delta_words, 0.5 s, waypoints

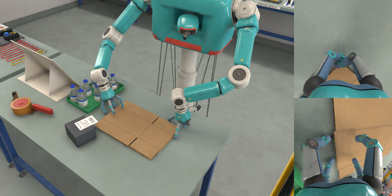R -174 942 1117, 35 91 -25, 10 -29 -95, 80, tips 0 -47 123, 47 0 124, 0 46 123, -47 0 123. L 218 955 992, 26 96 6, 78 -18 -59, 66, tips 0 -19 97, -9 0 106, 0 -98 106, -97 0 107. Base. Camera 969, 1 61 79, 100 -1 0

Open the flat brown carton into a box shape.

R down 11 tipaway 0 open 1t500500500i500500500m500501501r500500500 L right 1 down 13 away 1 tipaway 0 close 2t500500500i498500498m500502502r498500499 B500500500
